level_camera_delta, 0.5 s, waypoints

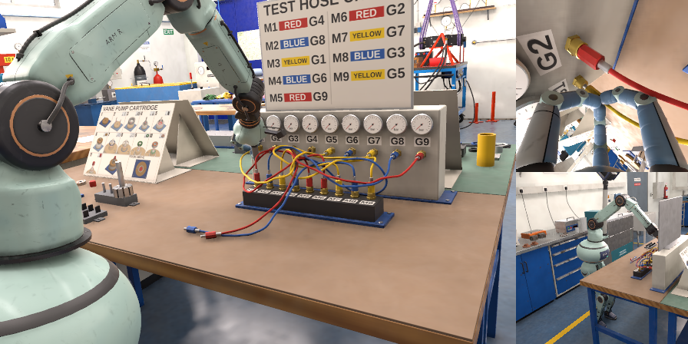R -45 256 1230, -6 72 69, -73 45 -52, 3, tips 0 -10 129, 9 0 135, -9 1 134. Base. Camera 1179, -2 25 97, 100 9 0

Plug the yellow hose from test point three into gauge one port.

R510499516500500500497t500501499i485496490m514496490 B500500500
